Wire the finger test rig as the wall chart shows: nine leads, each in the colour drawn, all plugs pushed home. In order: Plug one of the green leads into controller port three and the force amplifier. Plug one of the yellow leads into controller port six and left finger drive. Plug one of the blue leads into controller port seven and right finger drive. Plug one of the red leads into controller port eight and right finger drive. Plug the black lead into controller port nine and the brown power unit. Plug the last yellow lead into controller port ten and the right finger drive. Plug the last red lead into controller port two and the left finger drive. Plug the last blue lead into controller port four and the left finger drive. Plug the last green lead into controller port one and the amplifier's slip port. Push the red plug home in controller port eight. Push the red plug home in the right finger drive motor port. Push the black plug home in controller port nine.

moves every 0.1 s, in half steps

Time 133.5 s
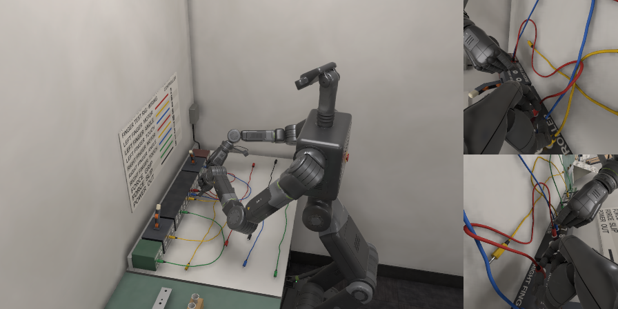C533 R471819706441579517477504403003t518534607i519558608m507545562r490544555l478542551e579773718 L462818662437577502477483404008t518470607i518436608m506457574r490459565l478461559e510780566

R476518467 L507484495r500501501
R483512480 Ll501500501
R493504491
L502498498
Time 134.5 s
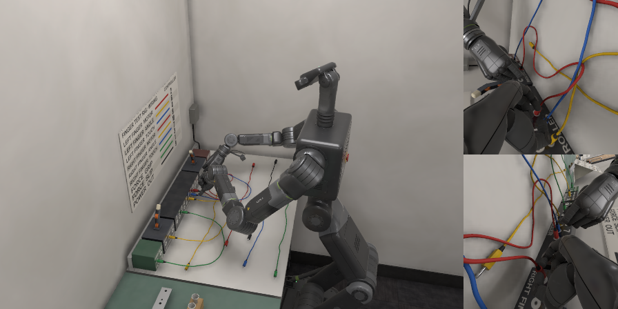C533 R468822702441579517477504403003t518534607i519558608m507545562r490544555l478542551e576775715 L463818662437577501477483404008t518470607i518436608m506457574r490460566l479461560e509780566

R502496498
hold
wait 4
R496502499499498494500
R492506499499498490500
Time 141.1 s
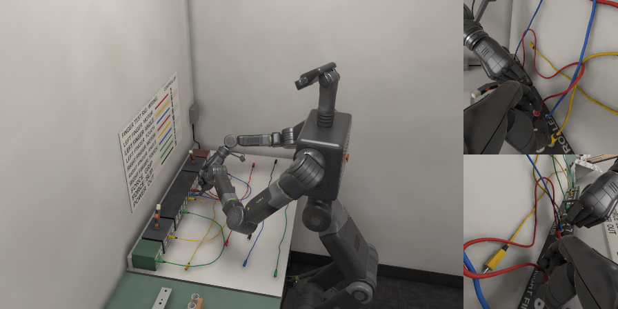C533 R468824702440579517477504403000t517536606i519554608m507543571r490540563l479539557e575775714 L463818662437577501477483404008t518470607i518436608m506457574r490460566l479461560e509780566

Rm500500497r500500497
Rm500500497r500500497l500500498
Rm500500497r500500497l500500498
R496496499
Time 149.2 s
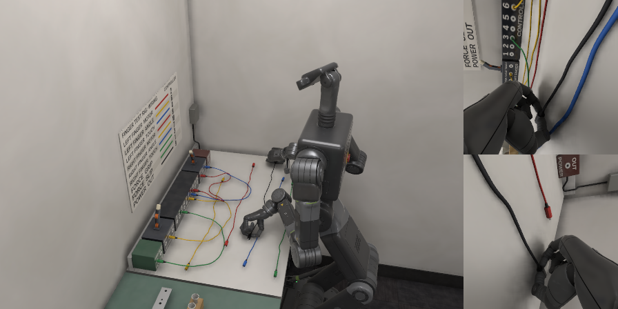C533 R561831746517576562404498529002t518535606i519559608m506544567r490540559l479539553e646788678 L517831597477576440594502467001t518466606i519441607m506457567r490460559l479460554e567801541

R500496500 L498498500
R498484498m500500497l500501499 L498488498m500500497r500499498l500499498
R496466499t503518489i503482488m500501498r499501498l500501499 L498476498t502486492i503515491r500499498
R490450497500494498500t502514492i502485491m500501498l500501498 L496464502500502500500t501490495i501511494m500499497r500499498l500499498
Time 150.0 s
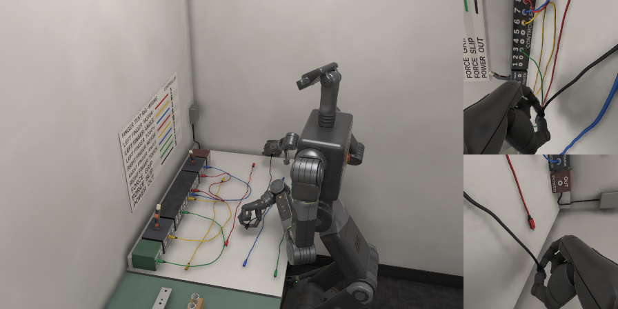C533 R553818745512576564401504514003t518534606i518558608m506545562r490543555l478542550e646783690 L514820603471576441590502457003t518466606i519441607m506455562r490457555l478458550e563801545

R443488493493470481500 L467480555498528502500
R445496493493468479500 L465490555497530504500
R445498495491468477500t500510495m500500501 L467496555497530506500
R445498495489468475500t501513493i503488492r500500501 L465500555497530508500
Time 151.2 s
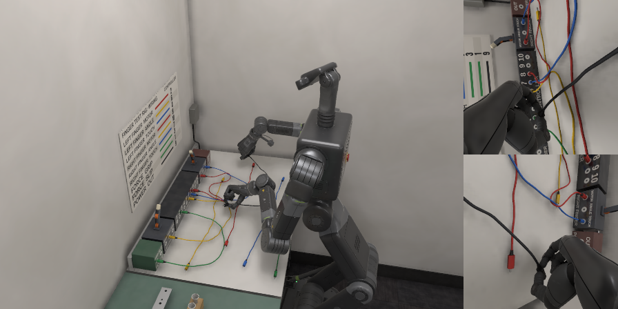C533 R521818743504584553423536448003t519534607i518558608m506545563r490543556l478542550e613772723 L492818638433565464549502413003t518466606i519442608m506455562r490457555l478458550e540798556

R447496495492470503500 L464498553492528497500t502482489
R449496494495470507500 L464498553489528493500t503479488i504520487
R449498494497470510500 L462498553489530491500
R449500494498470512500 L462496553489530489500
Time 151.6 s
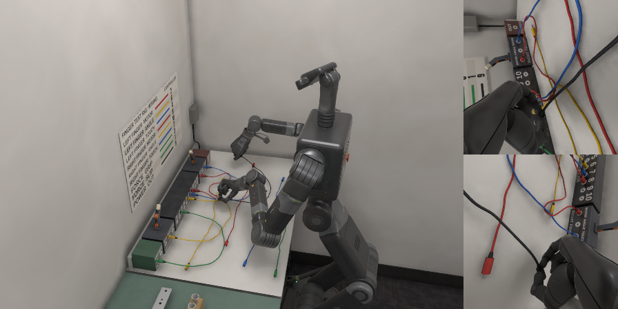C533 R510818742489586550434531432003t519534607i518558608m506545563r490543556l478542550e605772724 L485818649430566472531493405002t518466606i518442608m506455562r490457555l478458550e532795561

R451500496500470516500 L464498553490530487500
R451498494502468518500t501519488i504482488r500500499 L465496555490530487500
R451498494504468518500t501517489i504484489 L464496553490530487500
R451498494506468517500t500513492i503488492m500501499 L463496555490530485500
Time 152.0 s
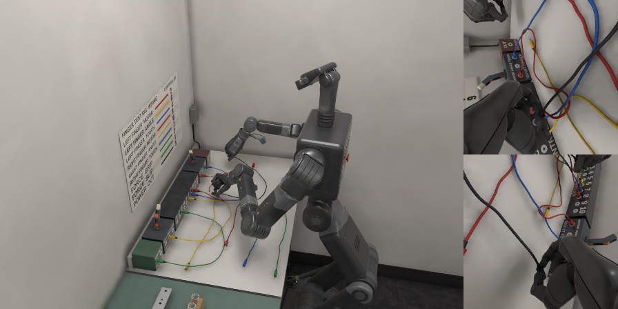C533 R499818741469583546447525419003t519534607i518558608m506545563r490543555l478542550e599773723 L477818660431570481510484402002t518466607i518442608m506455562r490457555l478458550e522790568

R451498494506468517500t499509494i502491494 L463496555490530485500
R451500494506468515500 L462496553492530487500
R449498496506468513500t501508496 L462498553493530489500
R449500496505470509500t502509496m500499501 L462504549495528491500
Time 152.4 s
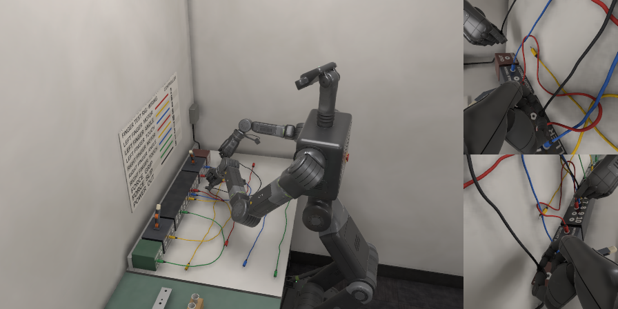C533 R489818740453578541461524411003t517534606i519559608m506546562r490543555l478542550e592774722 L471818671434574489491477403002t518466607i518442608m506455562r490457555l478458550e514781577

R447504497505472505500 L463508545497524492500e467454541
R449510498504476501500 L466512533498518496500e470458532
R458514499504482499500 L472512520e479468523
R472514500 L483510508500504500500e487480512
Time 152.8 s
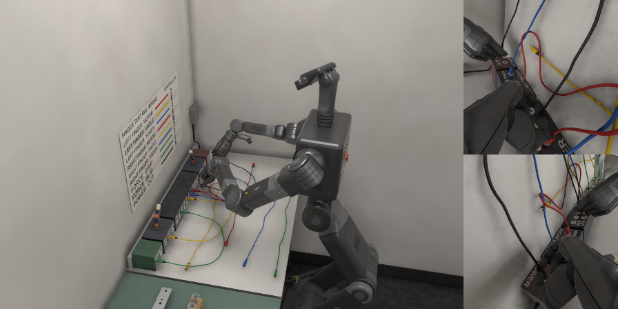C533 R478821740445576534477526406003t518534606i518558608m506545563r490543555l478542550e580772720 L463821679435576495478475406002t518466607i518442608m506455562r490457555l478458550e508773584

R486508500 L494506501t501481488i504519487e491486505
R496502499 L500502498t500485491i503515490e492490501
R500498498500500500500 Lt500490494i503511493m500500499r500499499e496494501
L500498498t500491495i502510494
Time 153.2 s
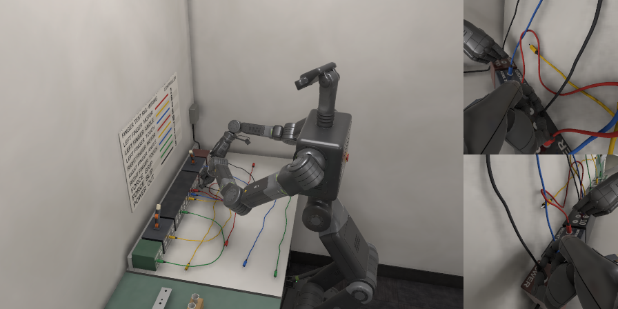C533 R477822740445576534477526406003t518534606i518558608m506545563r490543555l478542550e577772719 L463822679435576496477476406002t517465606i522442608m506455562r490456555l478458550e506771585

Lm501500500r500499500
Lm500500501r500500501
hold
hold
R504496498 L503496496
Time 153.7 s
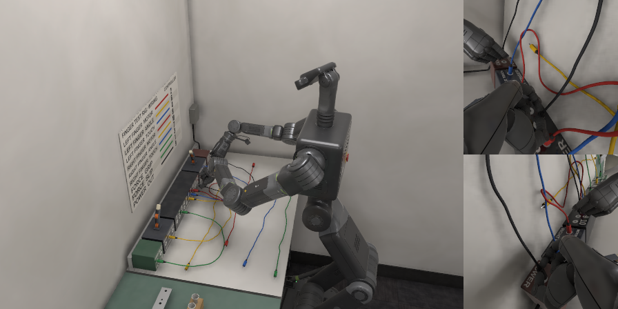C533 R477822740445576534477526406003t518534606i518558608m506545563r490543555l478542550e577772719 L462822679435576496477476406002t516465606i521442608m506455562r490456556l478458550e506771585

R506496497 L505494495
hold
Lt503491497
hold
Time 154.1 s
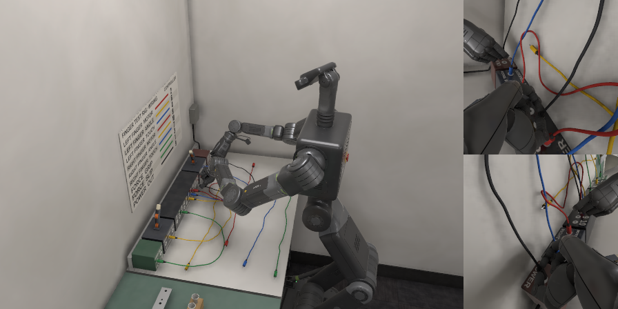C533 R477822740445576534477526406003t518534606i518558608m506545563r490543555l478542550e577772719 L463822679435576496478476406002t517465606i521442608m506455562r490456556l478458550e506771584

hold
hold
R498500498499500494500 L496502501500494498500
R494506499499498490500 L492504503500490498500e500490518
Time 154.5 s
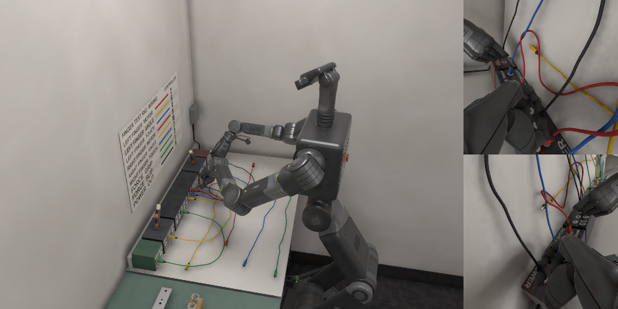C533 R477822740446577534478526406003t518534606i518558608m506545563r490543555l478542550e576772719 L463822679436576495479475405002t518465606i521442608m506455562r490456556l478458550e507771585

R492506499499498490500 L491506505500488498500e498484518
L492504503500492498500e494484515
R496498499500500498500 L494500499e493486509
R496496499 L494496499502498500500e493486505
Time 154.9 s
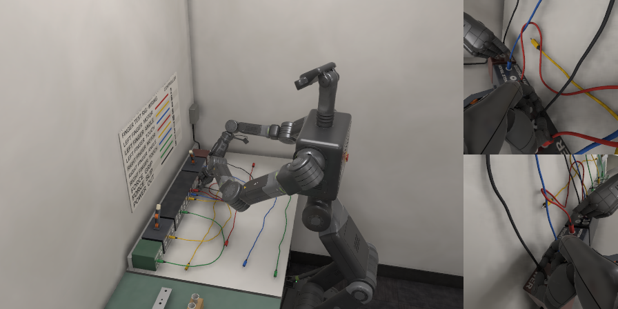C533 R476824740449579533480526406003t518534606i518558608m506545563r490543555l478542550e572770718 L461823680437577491484475404002t518465606i521442608m506455562r490456556l478458550e506768587

R494496499 L494496499e493486505
R494498499 L492498499t503491496i500511493e493486507
L494498499e491486507
R498496498 Lt503490495i500512492e493488505
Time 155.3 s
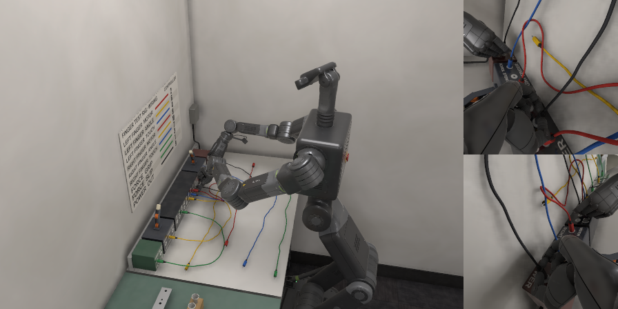C533 R475824740449580533480526406003t518534606i518558608m506545563r490543555l478542550e570769717 L460823680437577491484476404002t519466606i521442608m506455562r490456556l478458550e504766588

Rt501511494i502489493 Lt502487494i500513491
Rt501510495i502490494 Lt502485492i501515490
Rt501513494i503488493 Lt501487494i500513492
Rt501515492i503486491 Lt502485492i502515490
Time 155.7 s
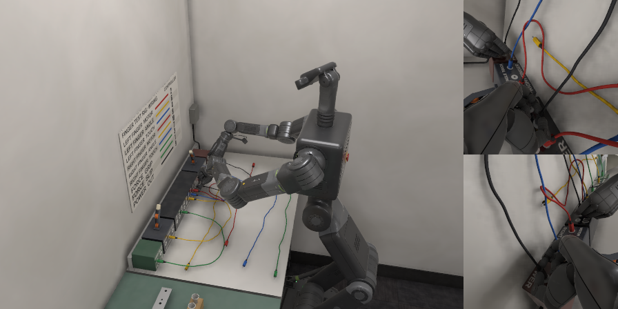C533 R475824741449579533480526406002t518534606i520558608m506545563r490543555l478542550e570769717 L460823681437577491484476404002t519466607i518442608m506455562r490456556l478458550e504765588

Rt501514493i501487492 Lt502483490i504517489
Ri499487491 Lt502481489i504518488
Rt503516491i502484490 Lt502479487i504520486
Rt503517490i504483489
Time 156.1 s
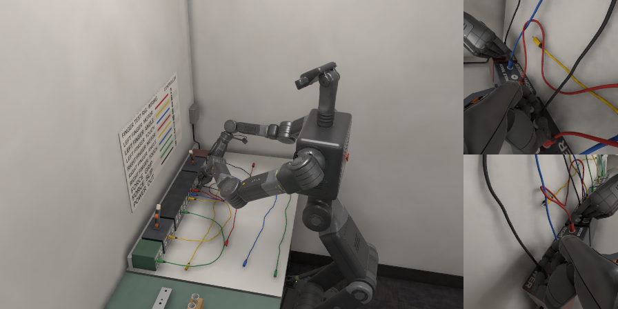C533 R475824741449580533480526406002t517534606i518558608m506545563r490543555l478542550e570769717 L460823681437577491484476404002t519466607i518442608m506455562r490456556l478458550e503765588

R498494498t503519488i504481487 L497498494
Rt503520487 L495498495500500500500
R496494499500502502500 L493498493500502500500e490488501
R492494499 L489498493500506502500e486482500
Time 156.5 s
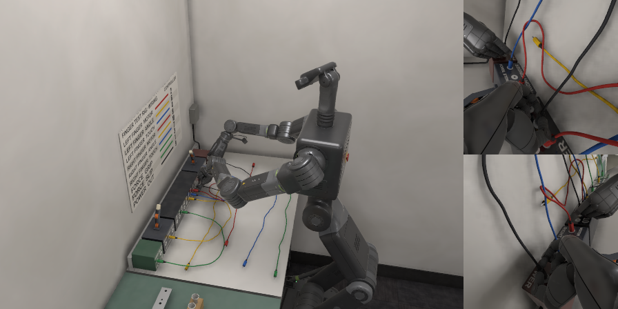C533 R474824740449580533480526406002t518534606i519558608m506545563r490543555l478542550e570769717 L460823681437578492483476404002t520466606i519442608m506455562r490456556l478458550e503764588

R488492500501504504500 L483500492500510502500e486484498
R486492500501504504500 L479500491500510502500
R486492500501504504500 L479500491500508502500
R486492502502504504500 L479500491500506502500
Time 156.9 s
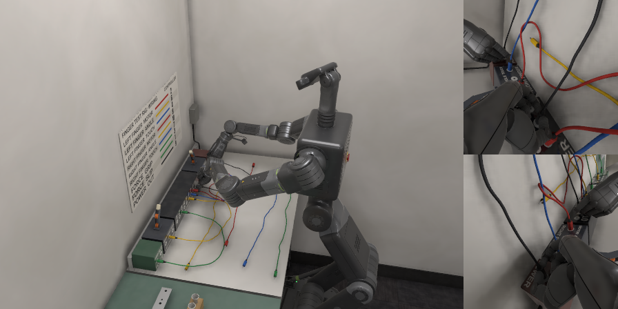C533 R474824740449579534477526406002t519535606i519558608m506545563r490543555l478542550e570769717 L459823681436577496477476406002t521465606i519442608m506455562r490456556l478458550e501762587

hold
hold
hold
R492494503t500512494i502487493 Lt499487493i502513492
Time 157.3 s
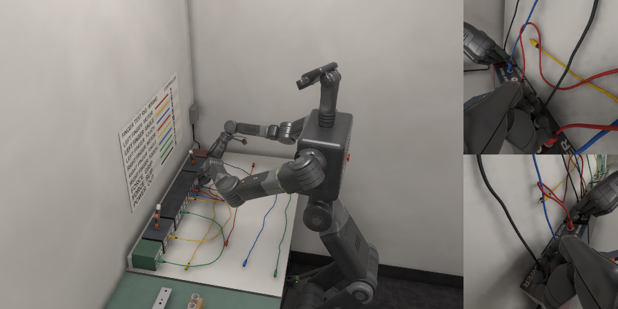C533 R473823740448578535476526406002t520535606i519558608m506545563r490543555l478542550e570770717 L458823681436577498475477406002t522465606i519442608m506455562r490456556l478458550e501762587

R494494503t500502499i500497499 L487500490t500498499i501503499
R496494501t500499500i500501500 L493500489t500501500i499499500
R498494500t500498500 L499502492t500502500i496498500
R504498499t499497500i500502500 L501502494t500503501i498499500
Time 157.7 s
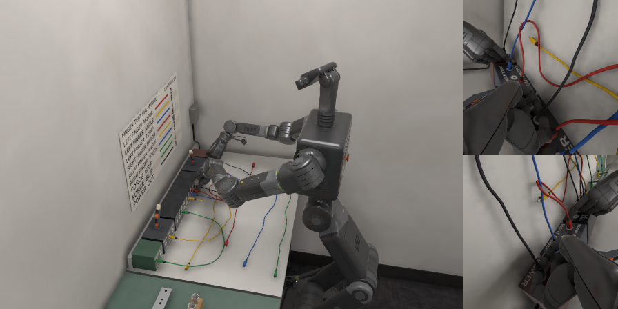C533 R472823740448578535476526407004t521533606i519559608m506545563r490543555l478542550e570770717 L457823680436577498476476406004t522466606i519440608m506455562r490456556l478458550e500762586

R510500499500498502500i500503500 L505502493t500504501i499498500
R518500496501498504500t500498500 L507500493
R521498493501496504500t499499500i500502500m500499503r500499502l500499501 L509500495t501504501
R519498493501496504500t498500500i499501500m500499506r500498506l501498505 L516500496500498500500
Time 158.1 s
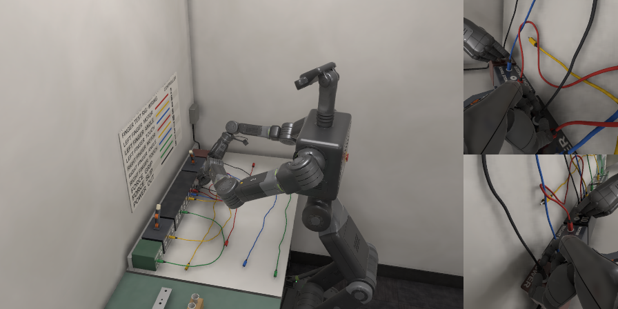C533 R475823740446577535477526406008t520531606i519562608m506544563r490543556l478542550e574771718 L458823680436577497476476406007t521469606i518438608m506455562r490456556l478458550e500763585

R514498496i499501500r500499504l500498504 L520500497
Rm500500506r500497504l501498506 L518500500500498500500
Rt499500500m500500506r500499505 L512498500t498499500m500501504r500502503l500502503
Rl501500504 Lt497498500i500499500m500502507r500501503l500501503
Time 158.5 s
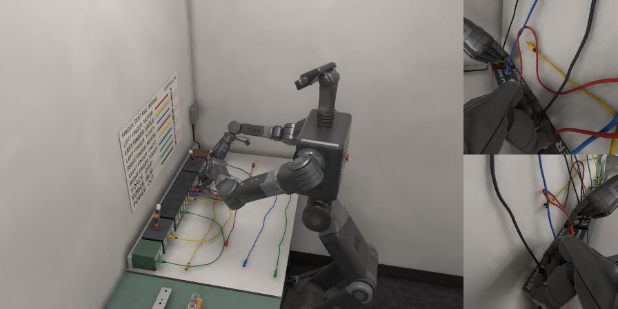C533 R476824740445576534477526406008t518531606i518563608m506543571r490540562l479539557e576772718 L461824680436577496477476406009t522471607i518438608m506455563r490457556l478458551e501764585

Rl500500502 Lt497498499m500501508r500502506l501502505
Rm500500501r500500502l500500502 Lt498499499m500501507r500501503l501501503
Lm500500505l501502503
L502496498t499500500r500500502l501501503
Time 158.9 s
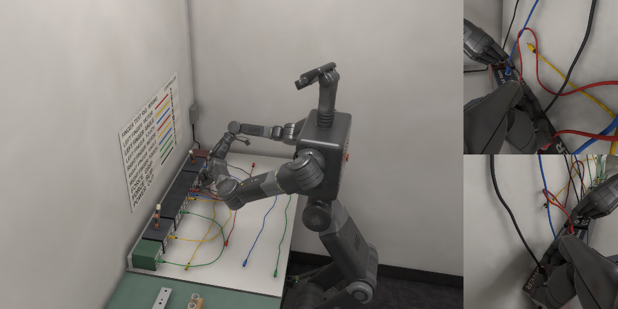C533 R476824740445576534478526406008t518531606i518563608m506543574r490540566l478539560e576772718 L462824680436577496477476406007t519469606i518437608m506457573r490459561l479461556e501764585

R501498496t500505500i501495500 Lt499495500i500505500r500501505l500500504
R501498492 L499496494m500500501
R501500492i501495500 Li500505500
Ri500495500 Li501505500
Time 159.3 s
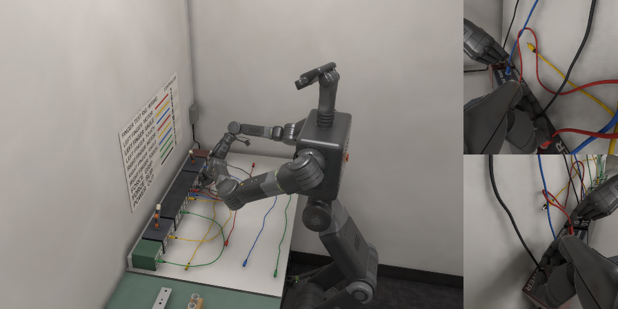C533 R476824739445576534477526406001t518535606i519559608m506543574r490540566l478539560e576772718 L462824679436577496477476406001t518465606i518441608m506457574r490460566l478461560e501764585

Ri500495500 Li501505500
Rt500501500i500495500 Lt500499500i500500499
R500496498t500502500i501495499 L500498498t500501500i500502499
R498494500t500500499i500499499 L498496500t500499499i500504498m500500498r500500498l501500498
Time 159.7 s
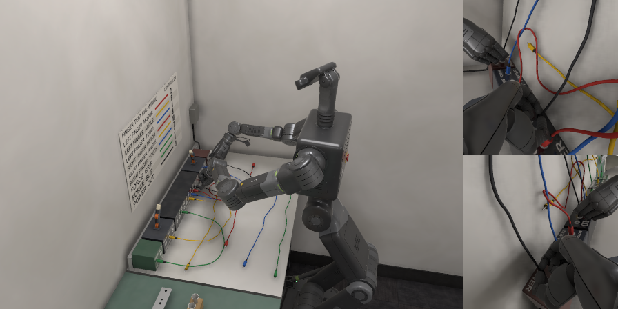C533 R477824739445576534477526406000t518536607i519554609m506543574r490540566l478539560e576772718 L462824679436577496477476406000t518464606i519444608m506457574r490460566l478461560e501764585

R494494501t500504498i501496497m500500498r500500498l500500498 L494496501t500500499i501504499m500500497r500500497
R490494501t500506497i501493496m500500497r500500497l501500497 L488496500t500498499m500500497l501500497
R488496500t500507497m500500497 L484498498t500497499i501503499m500500497r500500497
R486496500m500500497r500500497l501501497 L484498498t499496499i500504499m500500497r500500497l500500498
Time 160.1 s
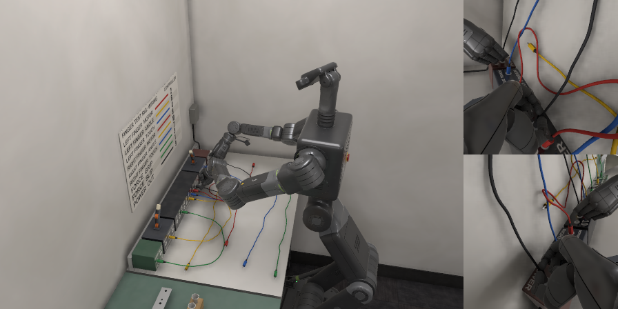C533 R476824739445576534478526406000t519535606i519554608m507543571r490540563l479539557e575772718 L461824680436577496477476406000t519465606i520446607m506457571r490460563l479461557e501764586

Rm500500497r500500497 L482498498i500504498m500500497r500500497l500500498
Rm500500497l501500498 Lt499495498i500505498m500500497r500500497l500500498
Rm500500497r500500497l500500498 Lt499494498m500500497r500500497l501499498
Li501506498m500500497l501499498
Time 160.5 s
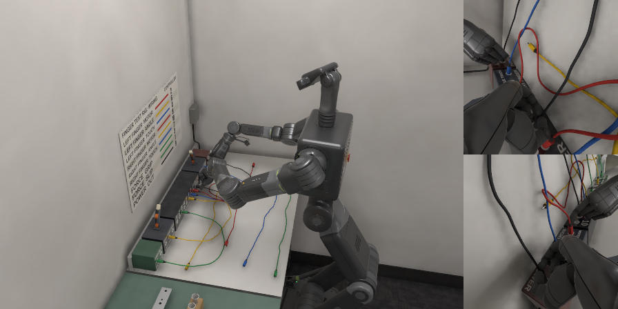C533 R476824739445576534478526406000t519535606i519554608m507544568r490540560l479540555e574772717 L461824680436577496476476406000t519465606i519446607m506457567r490460559l479460554e501764586

Rm500500497r500501497l500500498 Lm500500497r500499498l500499498
R488494504m500500497l500501498 Lt499493497i501506497
R486494504t499508496i501492496 L481498494t499492497i501507497m500499498r500499498l500499498
R485492506i502492496m500501498r499501499 L479496495
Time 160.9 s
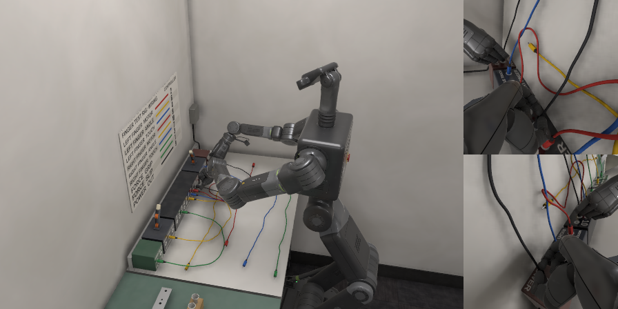C533 R476824739445577534478526406000t519535606i519554608m507544564r490541557l479540552e574772717 L461824680436577497476476406000t519465606i519446607m507456564r490459557l479459552e501764586

R481492507l500501499 L475496495m500499499r499499499l500499499
R476492505m500501499r500501499 L471498496r499498499
R476494503r500501499 L473502495
R482496500
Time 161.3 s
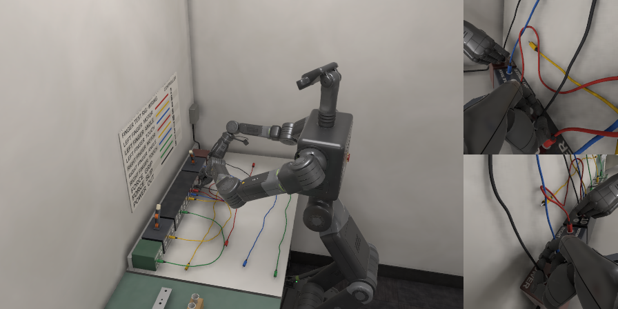C533 R475823740445577534478526406000t521535606i521553607m507545563r490542556l478541551e572771717 L460823680436577497476476406000t519465606i519446607m507455563r490457556l478458551e501763586

hold
hold
R488494500t498507497i499493496m500500501r500501500 L477500493t499493497i501506497m500500501r500500501
R494494499t497502499i498499498m500499505r500499502l500500502 L481498492t499498499i500500499m500501505r500502503l500500502
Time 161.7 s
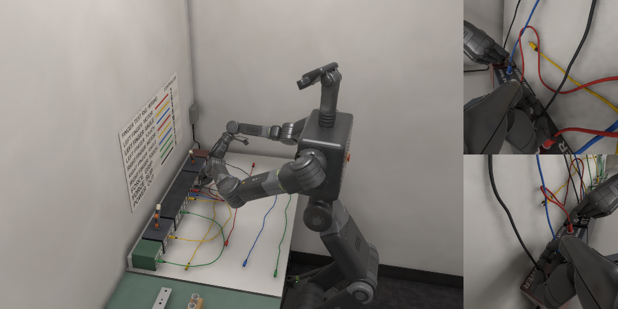C533 R475823740445576534478526406000t520535606i520554608m507545563r490542556l478541551e572771717 L460823680436577497476476406000t519464606i519446607m507455563r490457556l478458551e501763586

R500494500t497496502i498506500m500498508r500499505l501497505 L491498493t498504502i499493501m500499507r500502505l501502504
R506492497t498495501i499510500m500500506r500498509l500498505 L499496494t498506501i499491501m500500506r500502508l501503507
R514488496t498494501i498511501m499500506l500499503 L507494495t498507502i499491502m500500503
R522480495t498495500i499506500m499500504l500500502 L514494496t499504500i499492502m500500502r500500504l500501504
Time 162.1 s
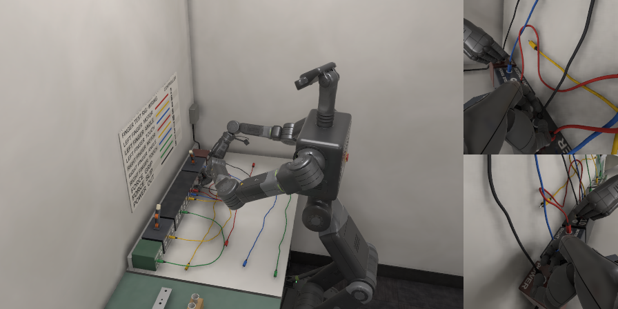C533 R476822739445576534478526406008t518531607i518564608m506544572r490540565l478539556e575772718 L460823679436576496477476406008t518470607i518437608m507456570r490460564l479461558e501764585

R535468491i499501500r500500502 L520490495i499496501m500501504r500500502
R545456488t499500500l501500502 L524482495i499500500l500500501
R549450488t500501500 L531466490i500502500
R545452486l500500502 L541456487t500499500
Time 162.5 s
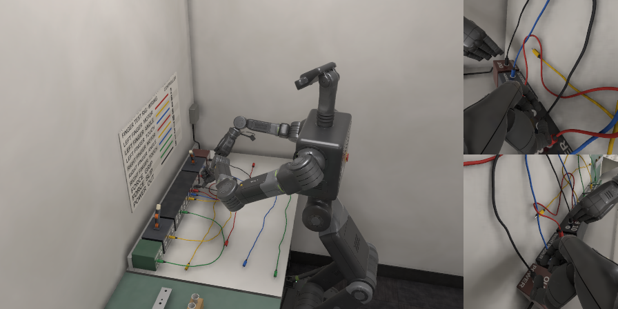C533 R484814738445576534477526406009t517530607i518564608m506543574r490540566l479539558e585772722 L466819679436577496477476406009t517470606i518436608m507457574r490460566l478461559e500764583

R531466488 L545450486
R517480492l500500501 L545454486e488490485
R508490497 L533466490
L519480493
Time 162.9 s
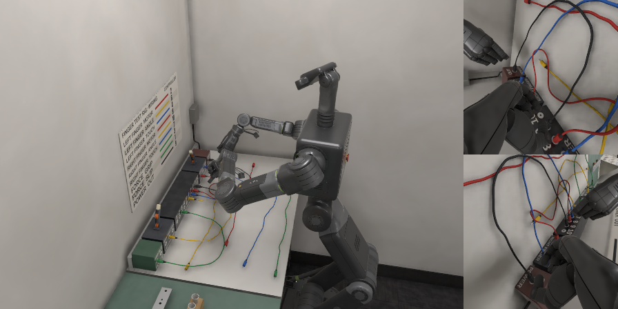C533 R488811737445576534477526406009t517530606i518564608m506543574r490540566l478539559e590771724 L474811677436576496477476406008t518469606i518436608m507457574r490460566l478461559e498763579

L508490497
hold
hold
hold
B497500500
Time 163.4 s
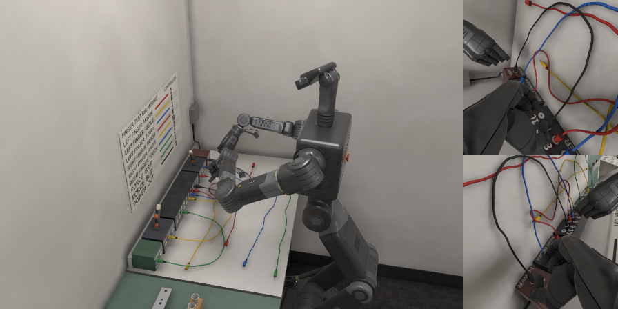C533 R488811737445576534477526406009t517530606i518564608m506543574r490540566l479539560e590771724 L474811677436577496477476406008t518469606i518436608m507457574r490460566l478461559e498763579

B487498500
B472496500
B458495500
B448494499
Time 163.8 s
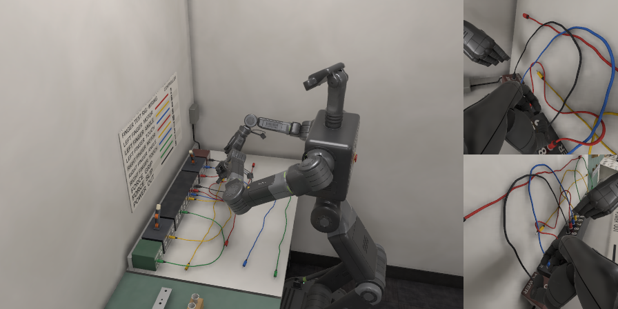C533 R497811735445576534478526406009t517530606i518564608m506543574r490540566l479539560e601771722 L483811675436577496477476406008t518469606i518436608m507457574r490460566l478461559e508763576

B441493499
B439492499
B441493500
B447493500
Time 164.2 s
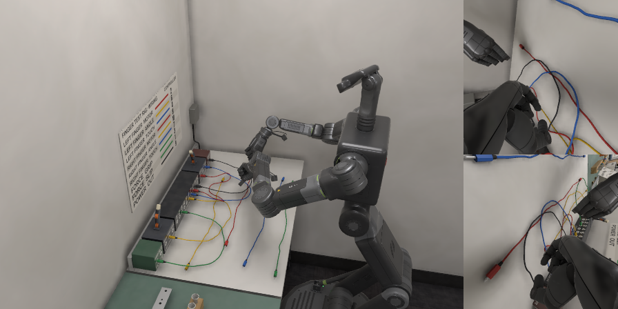C533 R526810728445576534477526406009t517530606i518564608m506543574r490540566l479539560e625771715 L512810668436576496477476406008t518469606i518436608m507457574r490460566l478461559e532763571

L496500499 B456494500
B467496499
B482498499
hold
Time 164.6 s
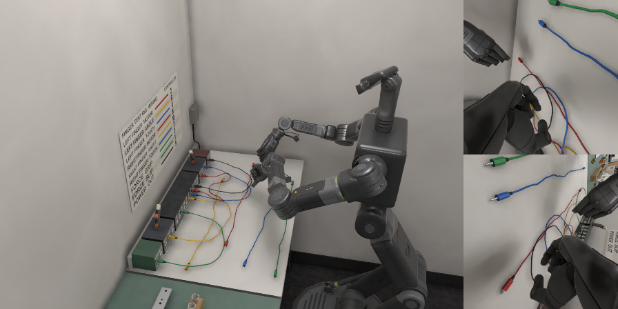C533 R539810725445576534477526406009t517530606i518564608m506543574r490540566l479539560e639771712 L525810665435576497477476406008t518469606i518436608m507457574r490460566l478461559e547763568

hold
hold
hold
hold
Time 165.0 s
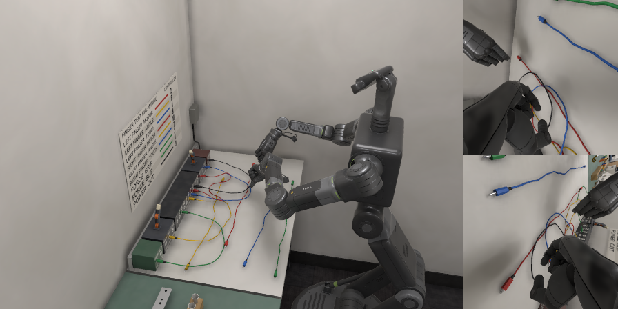C533 R536811726445576534477526406009t517530606i518564608m506543574r490540566l479539560e639771712 L522811666436577496477476406008t518469606i518436608m507457574r490460566l478461559e546763568

hold
hold
hold
hold
